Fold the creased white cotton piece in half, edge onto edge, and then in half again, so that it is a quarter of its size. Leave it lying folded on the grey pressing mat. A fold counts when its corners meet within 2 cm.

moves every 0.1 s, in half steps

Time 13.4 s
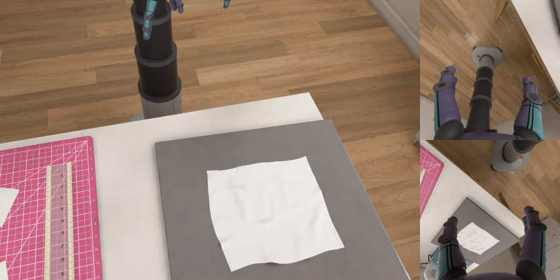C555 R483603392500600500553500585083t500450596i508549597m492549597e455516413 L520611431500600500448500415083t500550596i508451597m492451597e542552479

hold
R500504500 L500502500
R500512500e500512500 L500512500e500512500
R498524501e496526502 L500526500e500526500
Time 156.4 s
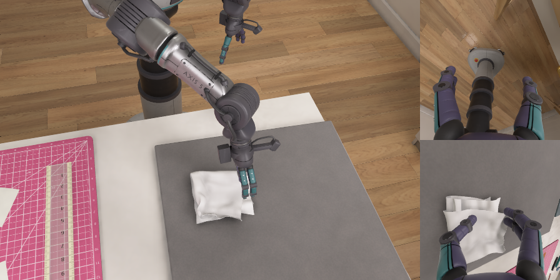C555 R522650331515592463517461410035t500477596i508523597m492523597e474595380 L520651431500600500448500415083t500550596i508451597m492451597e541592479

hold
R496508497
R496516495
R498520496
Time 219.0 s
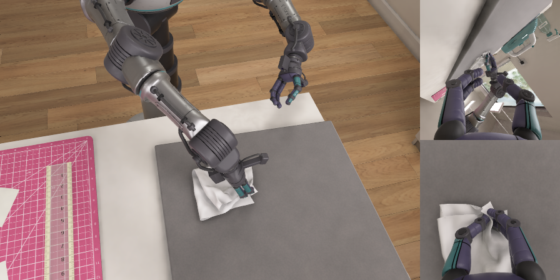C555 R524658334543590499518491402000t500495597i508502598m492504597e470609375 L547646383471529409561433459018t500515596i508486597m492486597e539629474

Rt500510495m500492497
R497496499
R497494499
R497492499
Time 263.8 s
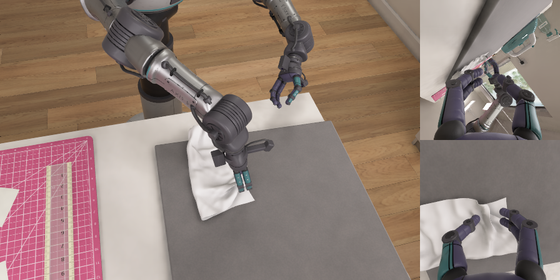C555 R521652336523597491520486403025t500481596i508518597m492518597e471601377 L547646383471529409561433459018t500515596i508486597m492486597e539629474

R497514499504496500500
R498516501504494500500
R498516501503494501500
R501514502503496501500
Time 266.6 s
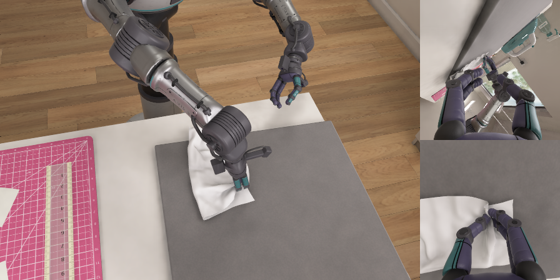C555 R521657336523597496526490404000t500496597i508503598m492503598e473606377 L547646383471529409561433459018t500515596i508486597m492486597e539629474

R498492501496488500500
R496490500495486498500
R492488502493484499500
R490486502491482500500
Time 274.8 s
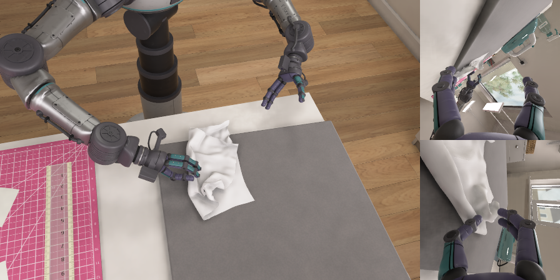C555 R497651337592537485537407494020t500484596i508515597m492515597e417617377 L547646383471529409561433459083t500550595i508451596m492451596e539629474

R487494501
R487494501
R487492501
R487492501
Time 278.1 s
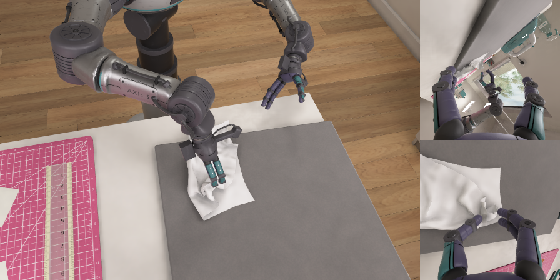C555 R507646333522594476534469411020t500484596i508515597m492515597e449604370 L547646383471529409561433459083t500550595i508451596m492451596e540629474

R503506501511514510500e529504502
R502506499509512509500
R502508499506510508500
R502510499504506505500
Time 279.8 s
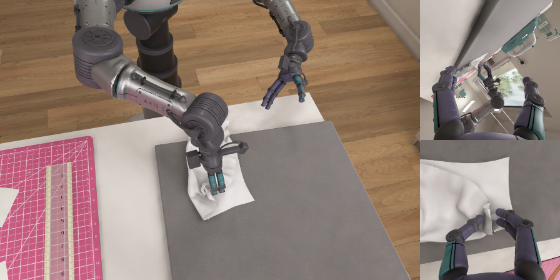C555 R508653333513597481526478406014t500487596i508512597m492512597e456607371 L547646383471529409561433459083t500550595i508451596m492451596e539629474

R500500500t500505500i500495500m500495500
Rt500505500i500495500m500495500
Rt500505500i500495500m500495500
Rt500505500i500495500m500495500
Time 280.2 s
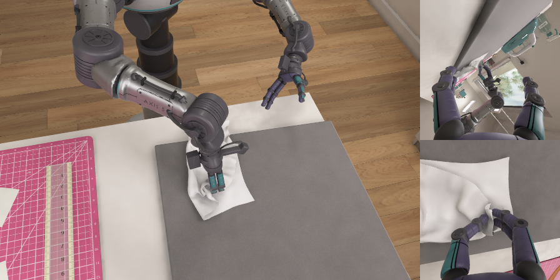C555 R508653333513597481526478406002t500493596i508507597m492507597e456607371 L547646383471529409561433459083t500550595i508451596m492451596e539629474

Rt500505500i500495500m500495500
Rt500505500i500495500m500495500
Rt500505500i500494500m500495500
Rt500506499i500493499m500493499
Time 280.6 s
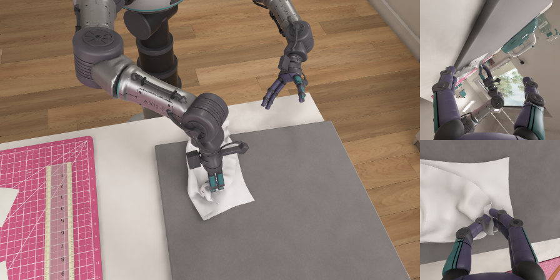C555 R508653333513597481526478406000t500496597i508504598m492504598e456607371 L547646383471529409561433459083t500550595i508451596m492451596e539629474

Rt500506497i500495498m500495498
Rt500511494i500491495m500491495
Rt500516491i500487493m500487493
R503500501
R508500503
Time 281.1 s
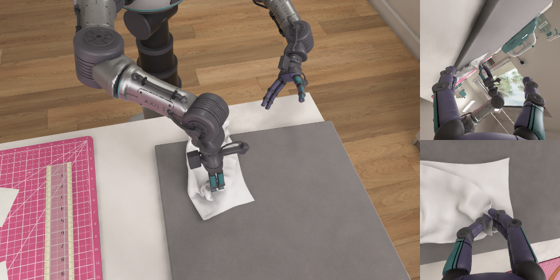C555 R508653333513597481526478406000t500496597i508503598m492503598e456607371 L547646383471529409561433459083t500550595i508451596m492451596e539629474

R513500505501500497500
R515502504502498495500
R518504505
R520504506501498497500
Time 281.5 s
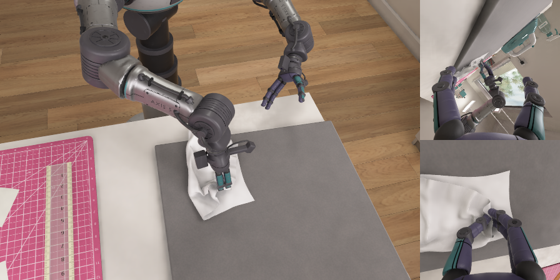C555 R512654335515597482527479406000t500496597i508503598m492503598e459608371 L547646383471529409561433459083t500550595i508451596m492451596e539629474

R522502505502498495500
R523502507502498495500
R523504507502498495500
R523504507502496495500
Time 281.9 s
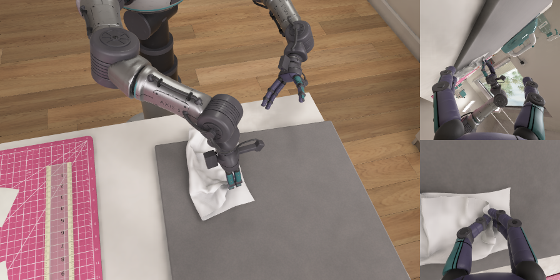C555 R518655336520597484528479406000t500496597i508503598m492503598e462608372 L547646383471529409561433459083t500550595i508451596m492451596e539629474

R523504507500496496500
R523504507500498496500
R521502508502498495500
R522502510502496495500
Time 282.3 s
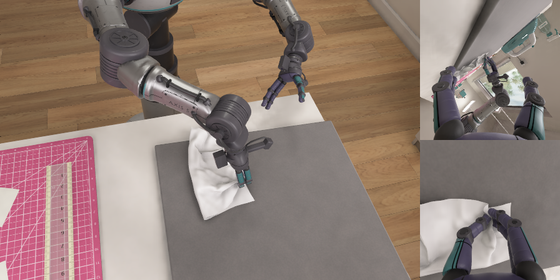C555 R523656338524596486529479407000t500496597i508503598m492503598e466609373 L547646383471529409561433459083t500550595i508451596m492451596e539629474

R522502510502496495500
R520502510502498495500
R518502509500498496500
R517504508500498496500
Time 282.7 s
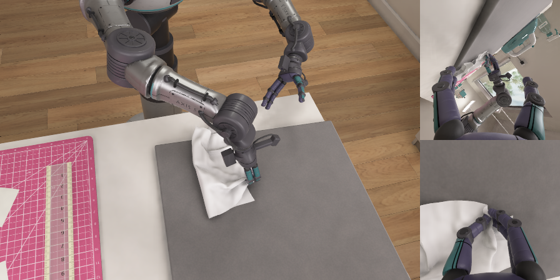C555 R527656340527595487531479407000t500496597i508503598m492503598e469610375 L547646383471529409561433459083t500550595i508451596m492451596e539629474

R516504506500498496500
R515502504501498497500
R511500504
hold
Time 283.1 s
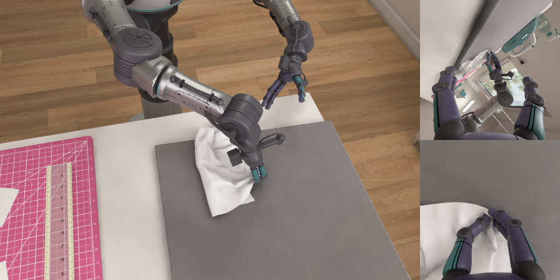C555 R530657341529595488531479407000t500496597i508503598m492503598e471611376 L547646383471529409561433459083t500550595i508451596m492451596e539629474

hold
hold
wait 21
R500498500499492498500
R500498500497484499500
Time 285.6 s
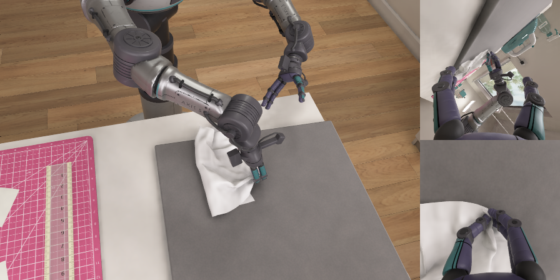C555 R530657340530595489535478409000t500496597i508503598m492503598e471611376 L547646383471529409561433459083t500550595i508451596m492451596e539629474

R500496500496478502500
R500494500496474502500
R500494500496470500500
R500496500494468501500
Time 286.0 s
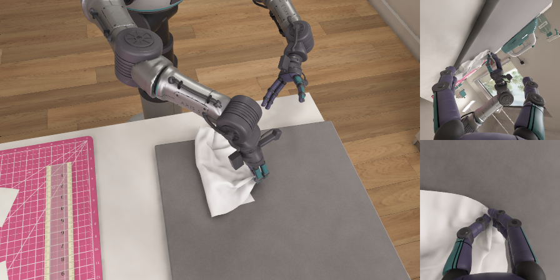C555 R530656340531595492553475419000t500496597i508503598m492503598e472611376 L547646383471529409561433459083t500550595i508451596m492451596e539629474

R499494498495466503500
R499494498495466503500
R500494500494468501500
R499494498494468501500
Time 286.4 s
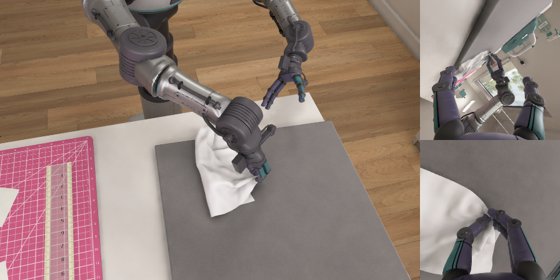C555 R530655340532595496572473436000t500497597i508503598m492503598e474611377 L547646383471529409561433459083t500550595i508451596m492451596e539629474

R500494500496470502500
R500496500496472502500
R500496500496476500500
R500496500496482500500
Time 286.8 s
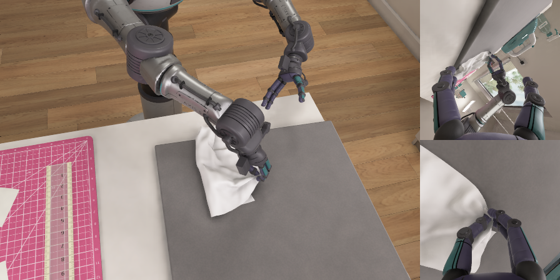C555 R530654340532595499584472453000t500497597i508502598m492503598e477612379 L547646383471529409561433459083t500550595i508451596m492451596e539629474

R500496500498490501500
R500498500
hold
hold
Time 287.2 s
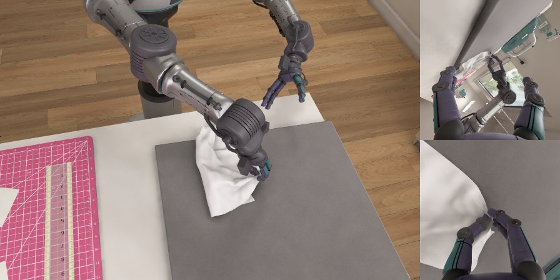C555 R530654340531595500585472456000t500497597i508502598m492503598e478612380 L547646383471529409561433459083t500550595i508451596m492451596e539629474

R490492498498494501500
R481482493496490500500
R476480491496488500500
R476482491496488500500
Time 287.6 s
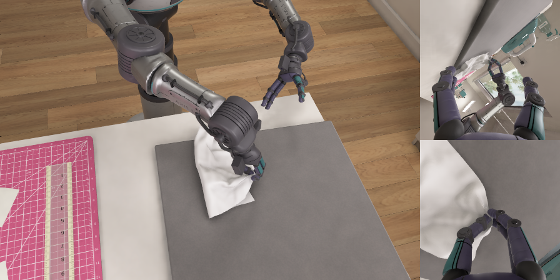C555 R526650338531595499588471463000t500497597i508502598m492503598e473610377 L547646383471529409561433459083t500550595i508451596m492451596e539629474

R476482491496488500500
R474484492496488500500e469500486
R474484492494488501500e470500488
R473486490494488501500
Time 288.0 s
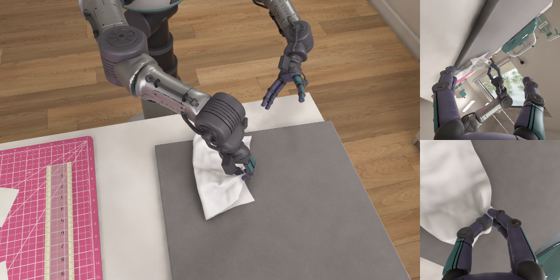C555 R521647336531595498591469473000t500497597i508502598m492503598e467608374 L546646383471529409561433459083t500550595i508451596m492451596e539629474

R472486491496488500500
R470486492496488500500
R469488490496488500500
R469490490496488500500
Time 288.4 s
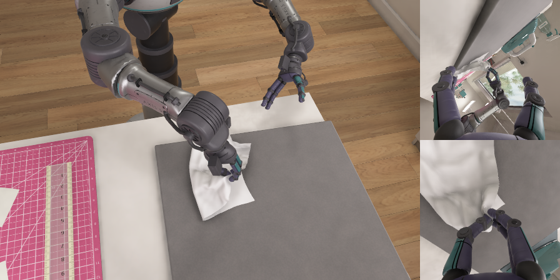C555 R514644334532595498593469482000t500497597i508502598m492503598e460607372 L547646383471529409561433459083t500550595i508451596m492451596e539629474

R469490490496488500500
R469492490496488500500
R470494492496488500500
R470494492496488500500
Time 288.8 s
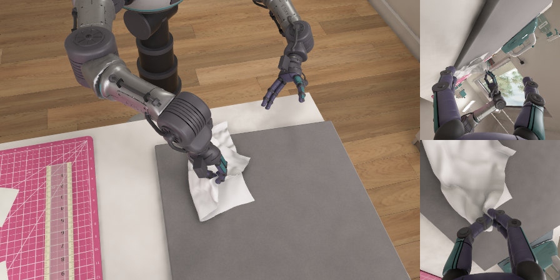C555 R507643331532595497594468492000t500497597i508502598m492503598e454607371 L547646383471529409561433459083t500550595i508451596m492451596e539629474

R472496491494488501500
R473496490494488501500
R472498491496488502500
R472500491496488502500
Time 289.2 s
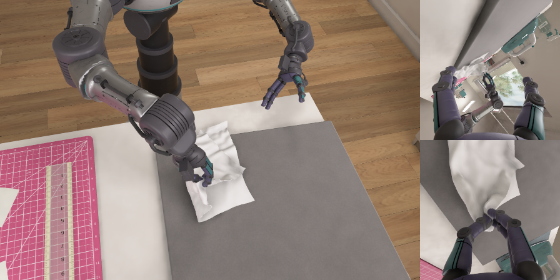C555 R501642329531595497595469502000t500497597i508502598m492503598e449607370 L547646383471529409561433459083t500550595i508451596m492451596e539629474

R472502491496488500500
R472502493495488498500
R473504495496488497500
R473506495496486495500
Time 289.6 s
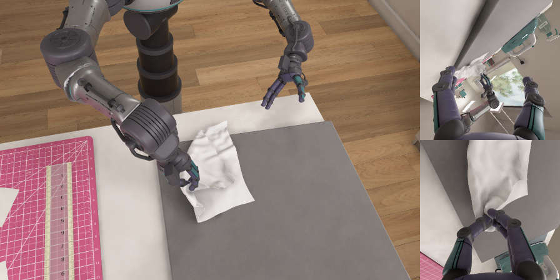C555 R495643328533594497594467513000t500497597i508502598m492503598e444607370 L547646383471529409561433459083t500550595i508451596m492451596e539629474

R475508494497484493500
R476508496497484493500
R478510495497486495500
R478510495497486495500
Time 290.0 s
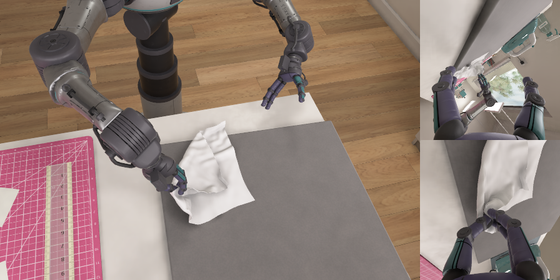C555 R490645326538592499590463524000t500497597i508502598m492503598e439609370 L547646383471529409561433459083t500550595i508451596m492451596e539629474

R480510496497484493500
R480510496497484493500
R483512497499486494500
R485512496499486494500
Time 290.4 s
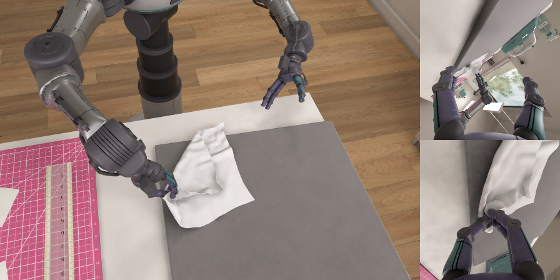C555 R486648325543590502584459535000t500497597i508502598m492503598e436610370 L547646383471529409561433459083t500550595i508451596m492451596e539629474

R485512496497484493500
R486512498497484493500
R488512499497486493500
R490514498497486493500
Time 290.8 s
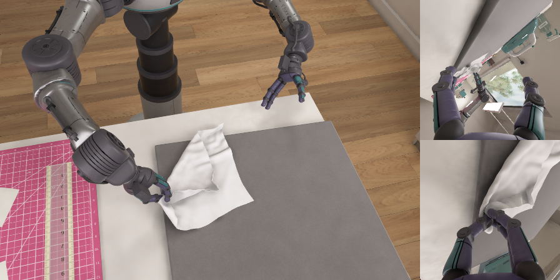C555 R484651325548588505577455546000t500497597i508502598m492503598e434612371 L547646383471529409561433459083t500550595i508451596m492451596e539629474

R490514498497484495500
R490512498497484495500
R493512499497486493500
R494510501497486495500
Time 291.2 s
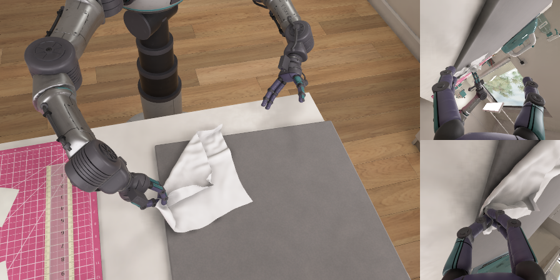C555 R482654324551585509569453555000t500497597i508502598m492503598e435613371 L547646383471529409561433459083t500550595i508451596m492451596e539629474

R496506502498490496500
hold
hold
R500498500
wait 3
R498504501
